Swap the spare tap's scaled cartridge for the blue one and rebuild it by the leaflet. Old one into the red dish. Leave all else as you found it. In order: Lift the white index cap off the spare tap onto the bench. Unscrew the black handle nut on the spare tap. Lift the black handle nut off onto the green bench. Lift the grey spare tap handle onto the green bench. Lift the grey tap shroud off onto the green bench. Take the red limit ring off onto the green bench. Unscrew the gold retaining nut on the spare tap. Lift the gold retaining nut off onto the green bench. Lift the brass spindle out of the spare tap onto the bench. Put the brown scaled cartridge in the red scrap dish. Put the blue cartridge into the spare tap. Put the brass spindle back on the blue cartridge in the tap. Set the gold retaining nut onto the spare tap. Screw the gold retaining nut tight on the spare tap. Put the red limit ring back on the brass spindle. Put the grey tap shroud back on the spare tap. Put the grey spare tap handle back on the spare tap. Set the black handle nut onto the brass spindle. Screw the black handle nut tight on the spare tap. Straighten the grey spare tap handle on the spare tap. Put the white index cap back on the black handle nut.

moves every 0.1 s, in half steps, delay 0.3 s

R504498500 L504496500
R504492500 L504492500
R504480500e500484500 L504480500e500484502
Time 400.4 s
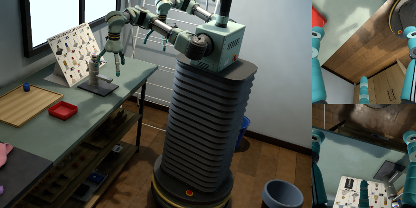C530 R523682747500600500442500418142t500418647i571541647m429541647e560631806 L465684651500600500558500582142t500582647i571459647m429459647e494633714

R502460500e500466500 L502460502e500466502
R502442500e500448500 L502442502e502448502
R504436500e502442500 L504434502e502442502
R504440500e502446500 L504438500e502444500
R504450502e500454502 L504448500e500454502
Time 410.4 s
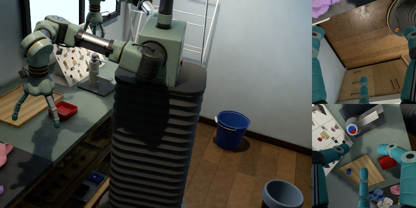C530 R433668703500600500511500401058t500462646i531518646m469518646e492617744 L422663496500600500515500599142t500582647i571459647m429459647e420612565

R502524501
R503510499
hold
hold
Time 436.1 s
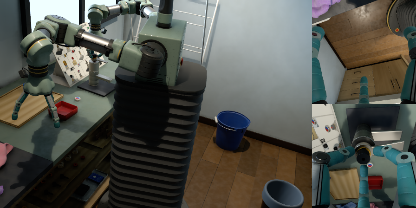C530 R433696713500600500542500409040t500473646i524514646m475514647e495628746 L422662496500600500515500599142t500582647i571459647m429459647e419612565

R503496499502646501500
R503496499500646500500
R504496498500648500500
R501496498500622500500t500504501i497498501m505497500e494508499
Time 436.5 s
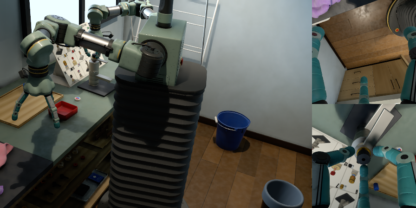C530 R433696713500600500456500410040t500473646i524514646m475514647e495631746 L422663496500600500515500599142t500582647i571459647m429459647e419612565

R502498497500574500500
R502498497500530500500t500505500i496498500m505497500
R502496497t500506500i495497500m505497500
Rt500506500i495497500m505497500
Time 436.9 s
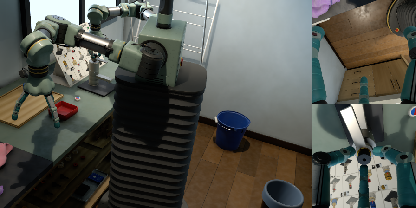C530 R433696713500600500404501471036t500474647i523513647m477513647e496634746 L422663496500600500515500599142t500582647i571459647m429459647e419612565

Rt500505500i495497500m505497500
Ri495497500m501499500
Rt500506497i493496496m508496496
R501502498500496500500t500515492i482490489m520489488
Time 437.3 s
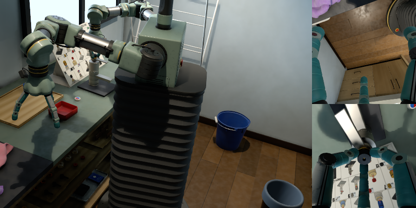C530 R433696713501600500402501478024t500481647i518510647m483510647e496633746 L422663496500600500515500599142t500582647i571459647m429459647e420612565

R503508499500488500500t500519490i477487485m525486484
R503510499499460502500m523486485
R504508498500416500500t500518490i477487485m524485484
R504506498500378500500t500521489i474485483m527484482
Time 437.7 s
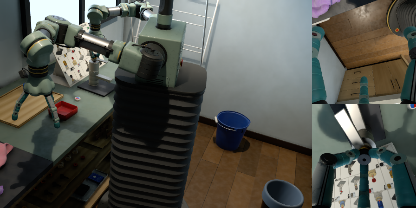C530 R433696713501600500403501477020t500483646i516509646m484510647e495633746 L422663496500600500515500599142t500582647i571459647m429459647e420612565

R501506498500358500500t500523487i472484480m529483479
R503506499500354500500t500524486i471483478m531482477
R503506499500354500500i471483479e494484499 Le499502502
R504506498500354500500
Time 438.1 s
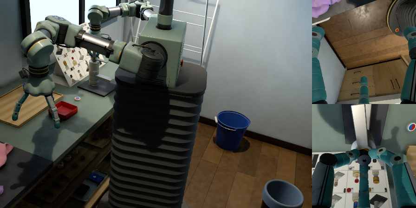C530 R433697713500600500427500432019t500484646i515509646m484509646e496633746 L422663496500600500515500599142t500582647i571459647m429459647e420612565

R504506498501352498500
R504506498501352498500
R504506498501352498500
R504506498500354500500
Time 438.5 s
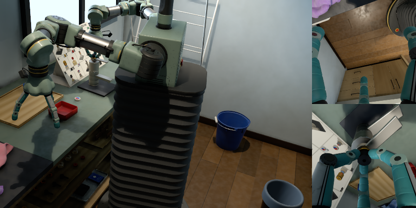C530 R433697713499600500506500400019t500484646i515509646m484509646e495630746 L422663496500600500515500599142t500582647i571459647m429459647e419612565

R504506498500354500500e497482498
R505506499500354500500
R505506499501352498500
R505506499501352498500
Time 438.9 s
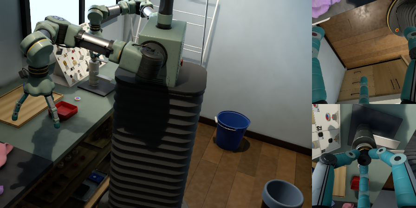C530 R433697713499600500581501442019t500484646i515509646m484509646e495628746 L422663496500600500515500599142t500582647i571459647m429459647e419612565

R504506498501352498500
R505506499501354498500
R505506499501354498500
R504506500499352497500
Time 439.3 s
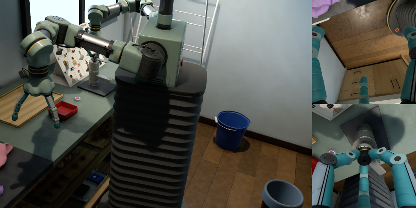C530 R433697713499600500597501526019t500484646i515509646m484509646e495625746 L422663496500600500515500599142t500582647i571459647m429459647e419612565

R504506500499352497500e493482496
R504506500500352500500
R504506500500354500500
R504506500500354500500
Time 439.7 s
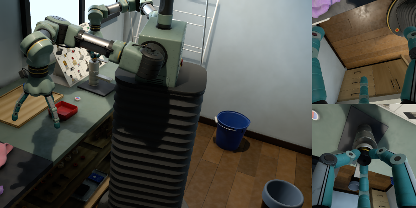C530 R433697713500600500541500591019t500484646i515509646m484509646e494623745 L422663496500600500515500599142t500582647i571459647m429459647e419612565

R504506500501354498500
R504506500501352498500
R503506499501352498500
R503502499501380498500t500512494i485490491m517490490
